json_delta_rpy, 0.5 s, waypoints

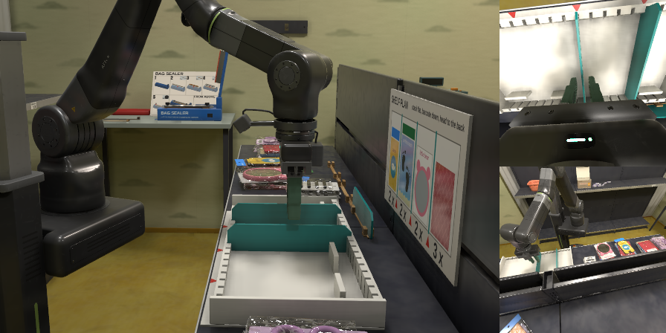R -71 -588 74, 0 0 -100, 93 37 0, 22. Base. Camera -909 -870 342, 90 39 -22, 40 -92 0

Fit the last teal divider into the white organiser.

{"arm": {"position": {"x": 3.6, "y": -1.1, "z": 1.5}, "rotation": {"roll": 0.2, "pitch": -0.1, "yaw": 3.0}}}
